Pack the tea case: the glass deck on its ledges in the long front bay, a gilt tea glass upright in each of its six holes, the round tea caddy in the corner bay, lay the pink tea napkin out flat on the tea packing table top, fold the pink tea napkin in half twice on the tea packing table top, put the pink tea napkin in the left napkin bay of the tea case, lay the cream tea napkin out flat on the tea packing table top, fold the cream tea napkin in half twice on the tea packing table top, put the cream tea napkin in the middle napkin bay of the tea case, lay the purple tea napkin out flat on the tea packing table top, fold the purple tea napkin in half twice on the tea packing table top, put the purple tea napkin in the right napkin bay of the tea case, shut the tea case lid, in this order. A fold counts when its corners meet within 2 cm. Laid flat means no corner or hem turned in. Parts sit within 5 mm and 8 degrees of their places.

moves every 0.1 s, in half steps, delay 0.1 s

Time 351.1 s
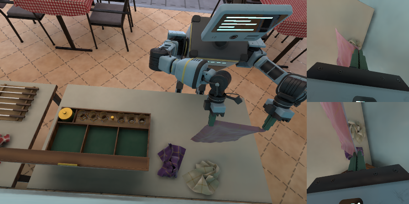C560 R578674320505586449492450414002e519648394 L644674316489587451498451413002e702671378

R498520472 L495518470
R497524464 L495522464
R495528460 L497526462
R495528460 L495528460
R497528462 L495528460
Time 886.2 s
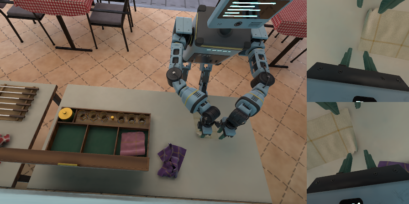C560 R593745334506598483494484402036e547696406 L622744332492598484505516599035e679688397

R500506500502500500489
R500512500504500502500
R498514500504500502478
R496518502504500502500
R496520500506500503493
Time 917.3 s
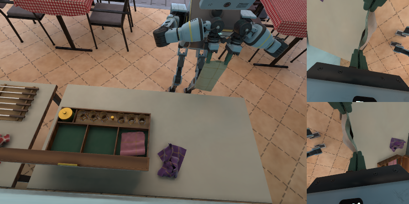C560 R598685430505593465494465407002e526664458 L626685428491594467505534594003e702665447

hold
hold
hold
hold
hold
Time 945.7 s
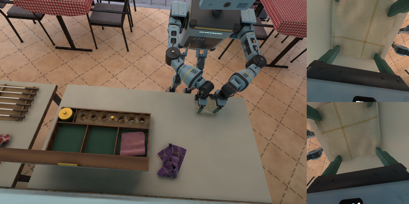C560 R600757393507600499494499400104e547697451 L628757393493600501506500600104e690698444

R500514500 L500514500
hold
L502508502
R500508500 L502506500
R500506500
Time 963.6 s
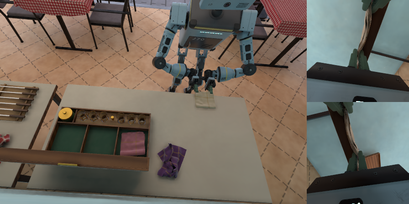C560 R602757420501486401500401514003e528740479 L629757419487487402499599487003e710739470

R500508498508500499500 L500508498510500499500
R500506498 L500506500
hold
hold
hold
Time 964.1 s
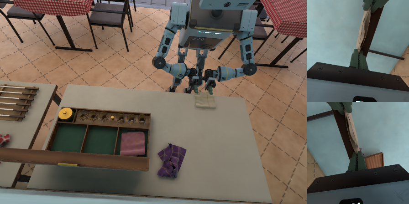C560 R602759419501490401500400510003e528740479 L629758418487492401499600492003e710739470

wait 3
R500496500504500500500 L500496500502500500500
R500488500506500499500 L500488500506500499500
R500476500510500501500 L500476500512500499500
R500470498516500499500 L500468498516500499500e511480487
R499464492524500498500 L501462492522500498500e510474481
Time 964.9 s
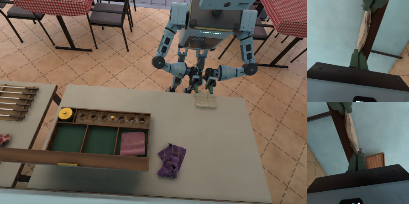C560 R602755419501496400500400504003e526738478 L629755418487498401500600498003e712737469

R499462486528500498500e488470479 L501462488528500500500e510472479
R499462486530500497500 L499462486530500499500
R501462486532500497500 L499462484532500497500
R499462486532500499500 L499464484532500497500
R499460484530500499500 L499464484530500497500
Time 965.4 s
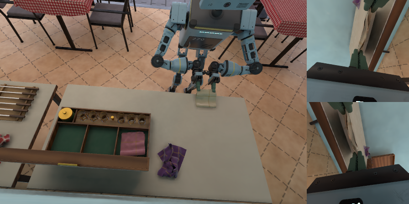C560 R601745416501524403498403476003e524730472 L629744415488525404501597525003e713729463

R498462482530500497500 L497462484530500497500
R499462484530500497500 L497462484530500499500
R499462484528500498500e506462473 L497462484530500499500
R498462482526500498500 L497462486526500498500
R498460480524500498500 L499460484522500498500
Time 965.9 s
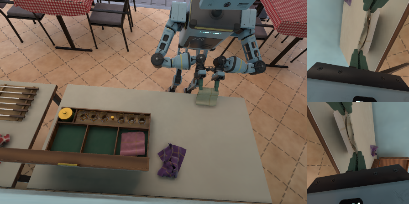C560 R601734412502549413496413451003e525721466 L629734410488551415502586551003e711720456

R498458482522500498500 L503458484520500498500e490462477
R498454482520500498500 L502456482520500498500e490460477
R498454482518500500500 L500454482520500498500
R500454482518500500500 L498454482520500498500
R500456482520500498500 L500456482520500498500
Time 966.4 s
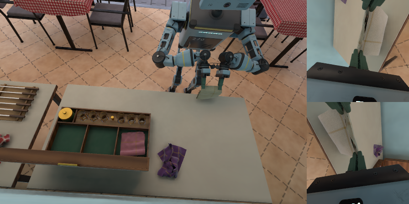C560 R601722407503565424496424435003e529712460 L629722405489566426504575566003e707710451

R499454484520500498500 L498456480520500500500
R499452484520500498500 L498454480518498500500
R498452482520500498500 L498454480518498498500
R498454482518500498500e513446483 L496456482520500498500e481446484
R498456482518500498500e507434485 L496456482520500498500e489434485
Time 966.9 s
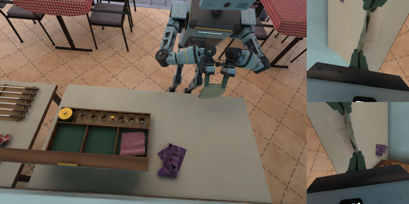C560 R601709402504578438495438422003e534701455 L628709400490579439504561579003e702699446

R498458482520500498500e507434487 L499458484518500498500e491434489
R501462484518500498500e507438489 L501462486518500498500e493440493
R501466486514500499500e505444494 L501466488516500501500e494446495
R499476490510500499500e504458498 L499474490510500501500e496458496
R498486496506500499500e500472500 L499484494506502499500e496472498
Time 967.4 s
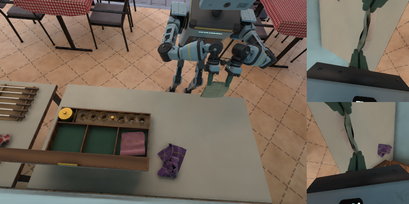C560 R601699398504587450495451413003e536685452 L628699396490588453504548588003e700684444

R498494498 L500494498e500486500
L500498498500500500500
hold
hold
hold
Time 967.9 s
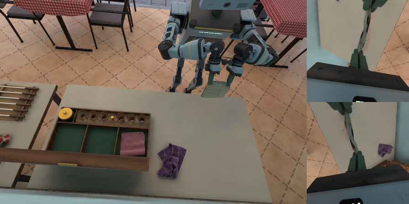C560 R600698397504588452495452412003e536683452 L628698395490588454505546589003e700682444

hold
hold
R500502500502500500500
hold
hold
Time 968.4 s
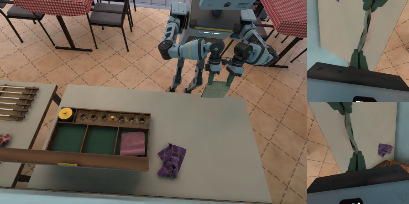C560 R600698397504588452495453412003e536684452 L628698395490588454505546589003e700682444

hold
hold
hold
hold
hold
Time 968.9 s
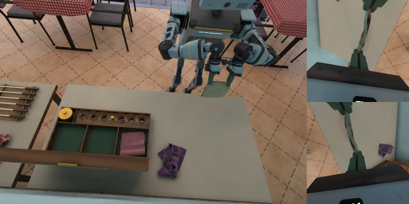C560 R600698397504588452495453412003e536684452 L628698395490588454505546589003e700682444

hold
hold
B501498500
B503496500
L498500500 B504494500
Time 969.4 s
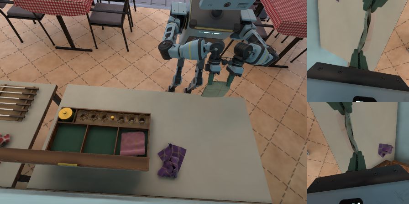C560 R600698397504588452495453412003e536684452 L628698395490588454505546588003e699682444

B504491500
R500500500 B505489500
B506488500
B508486500
B509484500
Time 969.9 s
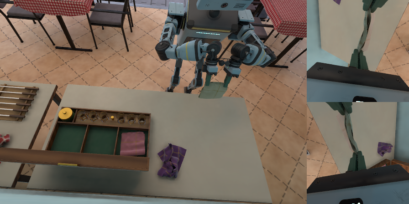C560 R594698395504588452495453412003e529684449 L622697393490588454505546588003e693682441

B509482500
B510481500
B511479500
B512477500
B513475500
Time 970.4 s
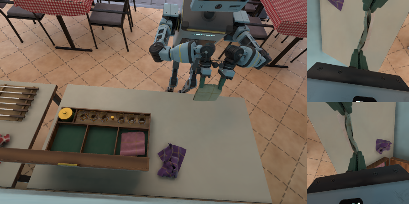C560 R585698390504588452495453412003e520684445 L612697389490588454505546588003e684682437

B514473500
B514472500
B515471500
B516470500
B517468500
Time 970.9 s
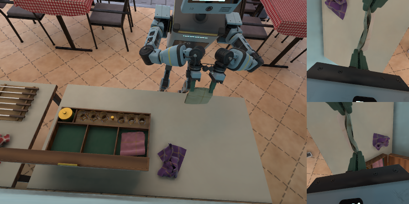C560 R569698384504588452495453412003e505684438 L597698382490588454505546588003e668682430

B517467501
B518466501
B519464500
B519464500
B519463500
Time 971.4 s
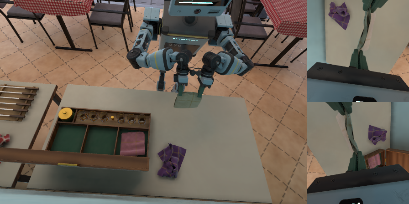C560 R548698374504588452495453412003e482684428 L576698372490588454505546589003e645682420

B519462500
B520461500
B521461500
B521461500
B521460500
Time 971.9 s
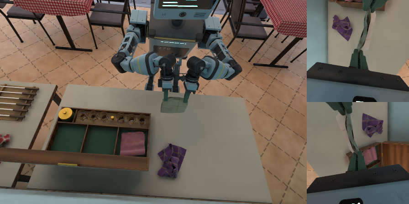C560 R527698364504588452495453412003e460684418 L554698362490588454505546589003e624682410

B521460500
B521460500
B520460500
B521459500
B521460500
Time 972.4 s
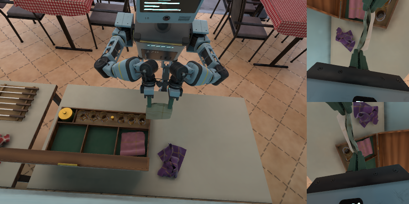C560 R504698354504588452495453412003e437684408 L532698352490588454505546589003e601682400

B521461500
B521461501
B520461501
B519461500
B519462500
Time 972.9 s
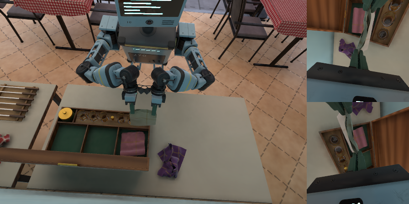C560 R482698344505588453495453412003e415684398 L509698342490588454505546589003e579682390

B520463500
B519464500
B518465500
B518466500
B517468500
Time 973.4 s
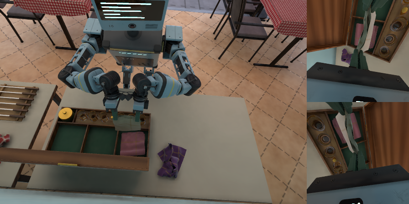C560 R461698335505588453495453412003e395684388 L489698333490588454505546589003e558682381

B516469500
B516470500
B515471500
B514473500
B513475500
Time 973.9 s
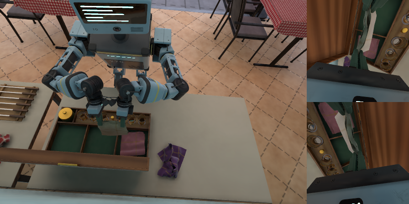C560 R444698327505588452495453412003e378684381 L471698325491588454505546589003e542682373

B513476500
B512477500
B511479500
B510481500
B509483500
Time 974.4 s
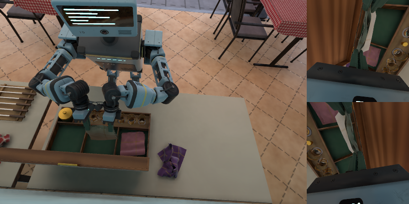C560 R431698321505588453495453412003e365684375 L458698319491588454505546589003e529682367

B508485500
B506487500
B505489500
B505491500
B504493500
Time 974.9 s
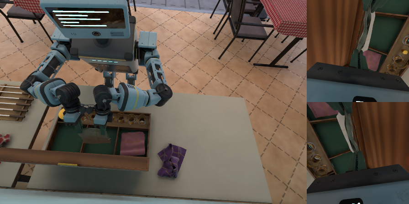C560 R424698318505588452495453412003e359684373 L451698316491588454505546589003e523682365

B503494501
hold
hold
hold
hold
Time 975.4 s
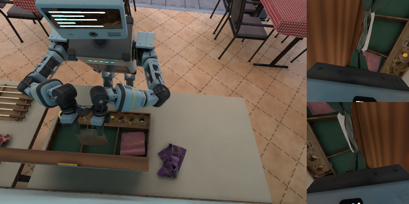C560 R422698317505588452495453412003e357684371 L449698315491588454504546589003e521682364

hold
hold
hold
hold
hold
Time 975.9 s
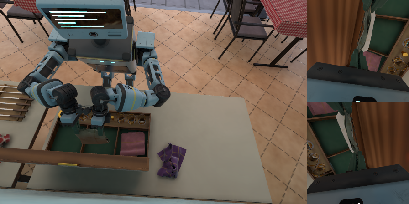C560 R422698317505588452495453412003e357684371 L449698315491588454504546589003e521682364

hold
hold
hold
hold
R500502498 L500502498
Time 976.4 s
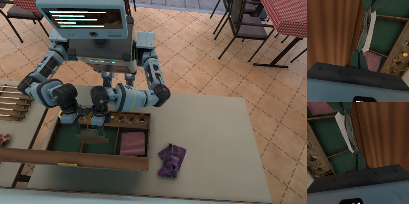C560 R422698317505588452495453412003e357684371 L449698315491588454504546589003e521682364

R500506496 L499504494
R499512490 L499510490
R499516486 L499516486
R499520484502500500500 L498522482502500500500
R498522482 L498524480
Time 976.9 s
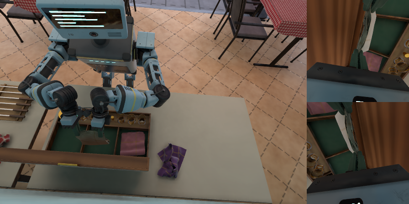C560 R421700315505588453495453412003e357685371 L449700313491588454504546589003e520683364

R498524482 L498526480
R500524482502500500500 L498524480
R500524482 L500522480502500500500
R501524484 L500522478
R499524484 L498522478
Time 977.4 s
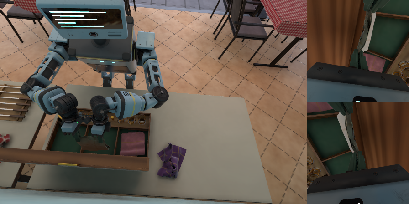C560 R421707310505589454495454411003e359687371 L449706308491589456505545589003e519686363

R498524482502502500500 L496522478
R498526482 L498522480502502502500
R499526486 L499524484
R501528490 L499526488500500500500
R501528492 L499530492
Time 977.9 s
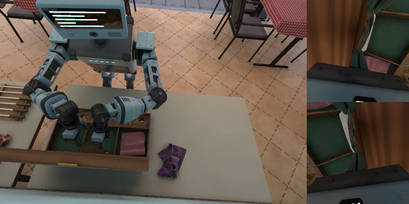C560 R421714305504589455494455411003e360691371 L448713302490590457505544590003e517689363

R499528492 L499528494
R499528494 L499528494
R500526500498500500500 L500528498
R501524506496500500500 L500526504498500500500
R501522516492500501500 L501520512492500501500
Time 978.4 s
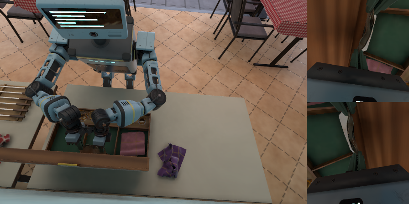C560 R421722304504589454494454411003e359696372 L448721300490590457505544590003e517694364

R502518524490500501500 L502518518488500501500
R502516528488500501500 L502516524488500501500
R502514526488500501500 L502516526488500501500
R502516526492498501500 L500518528490500501500
R500518524494500501500 L502518528494500501500e521508506
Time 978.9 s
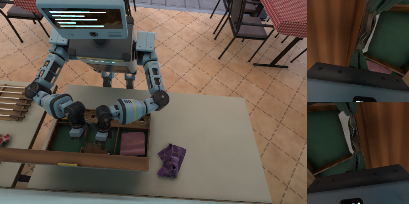C560 R422727310504583445495445417003e354701374 L449726306490584447505554584003e524699366

R500518524e485508507 L502518526
R502520524 L502518522
R500520522502500500500 L502522524
R500522522 L502522524
R502518522 L500520522
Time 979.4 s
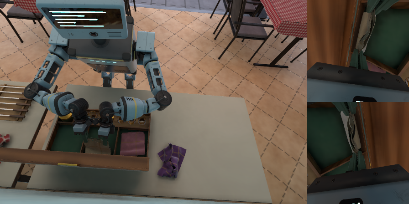C560 R422732316504582443494444418003e351703376 L449731313489583446505555583003e526701367

R502520522502500500500 L500520522
R502522520 L500520522502500500500
R502522520504500500500 L502522520504500500500
R502524520510500499500 L502524520508500499500
R502524520516500499500 L502524520514500499500
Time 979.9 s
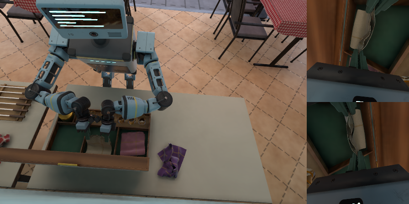C560 R422737322504583445494445417003e350707377 L449736319489584447505554584003e528704369

R502522520518498498500 L502524520520500498500
R502524520518500500500 L502524520520500498500
R502524520520500500500 L502524520520500498500
R504524520520500498500 L502524520520500498500
R502522518520500498500 L502520520520500498500
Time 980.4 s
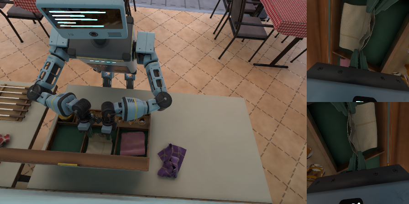C560 R423744328504591459494459409003e351710378 L450743324491592461505540592003e527707369

R501520516522500498500 L502518518520500498500
R501516512520500498500 L501516516520500500500
R501514510516500499500 L501514516518500500500
R501508506512500499500 L501510510512500499500
R498506504508500499500 L501506506508500499500
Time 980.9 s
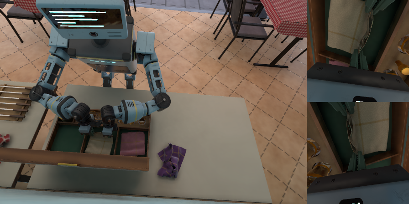C560 R423749332506597477494477403003e353711378 L450748329491597479505521598003e525709369

R498504502
R500504500502500500500
R500502500
hold
R498502500500500500514 L500500500500500500515
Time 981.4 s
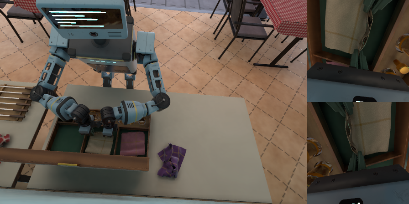C560 R423749332506598480494480402003e353712377 L450749330491598482505519598003e525709369

R498502500500500500509 L500500500500500500509
hold
hold
hold
hold
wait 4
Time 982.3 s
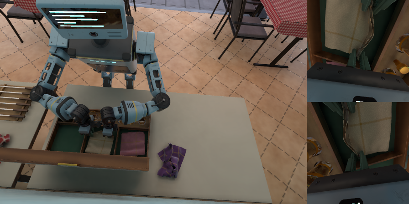C560 R423749332506598480494480402012e353712378 L450749330491598482505519598012e525709369

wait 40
R500500500500500500511 L500500500500500500511
hold
hold
hold
R500500500500500500512 L500500500500500500512
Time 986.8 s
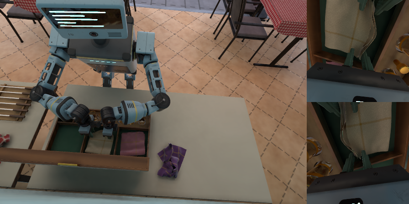C560 R423749332506598480494480402023e353712378 L450749330491598482505519598023e525709369

hold
R500500500500500500511 L500500500500500500511
hold
hold
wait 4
R500496500 L500494500
